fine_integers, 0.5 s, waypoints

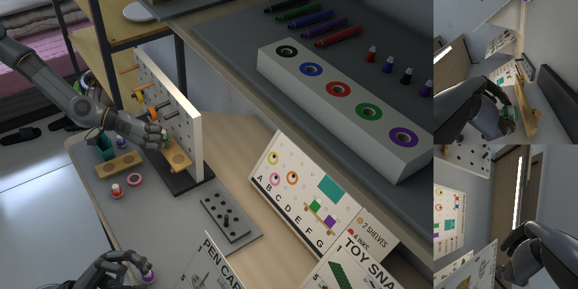R 488 -360 179, 79 -61 -1, 40 50 77, 27, tips 17 25 123, 26 69 125, 6 68 125, -13 40 67. L 674 26 146, 85 7 -52, -19 96 -19, 12, tips 16 -27 123, 25 -66 125, 6 -44 64, -14 -42 57. Camera 476 -727 921, 30 62 -73, 90 -44 0
48809,-35976,17928,10993,11432,1684,2675,1681,2530,12309,2551,6889,12475,560,6821,12468,-1309,4003,6659,67352,2557,14611,-3196,20988,-861,1194,1567,-2662,12338,2523,-6592,12471,560,-4418,6384,-1351,-4230,5653

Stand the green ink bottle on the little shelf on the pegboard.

48837,-35982,17906,10995,11435,1682,2660,1689,2450,12308,2557,6920,12475,560,6824,12479,-1325,4016,6638,68451,2697,13353,-3463,20886,-1370,0,1967,-3962,12038,2428,-5346,12078,560,-4518,6284,-1351,-4330,5653
